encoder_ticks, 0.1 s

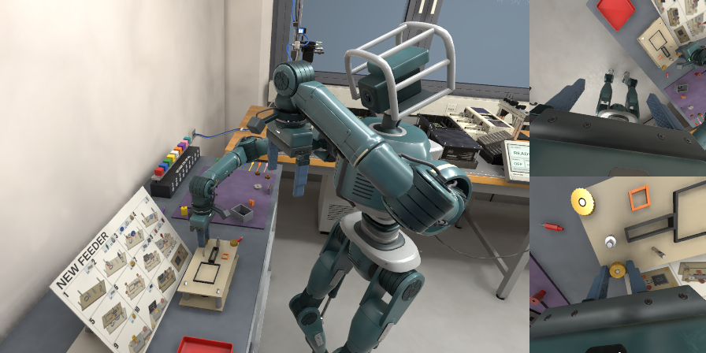R joints 62 40 -70 87 -111 90 -101, 504 -221 80, 0 1 -100, 58 81 1, 32. L joints 118 27 -76 88 -63 116 -109, 403 105 476, 0 0 -100, 0 -100 0, 110. Torso joints 453. Base. Camera 721 656 824, -39 -79 -48, -91 41 5
2749,2505,1253,3039,788,3066,898,32,3390,2352,1187,3054,1329,3364,810,110,453,0,0,2048

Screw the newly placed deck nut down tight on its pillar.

2754,2505,1247,3036,790,3066,844,32,3389,2352,1187,3054,1328,3364,810,110,453,0,0,2048
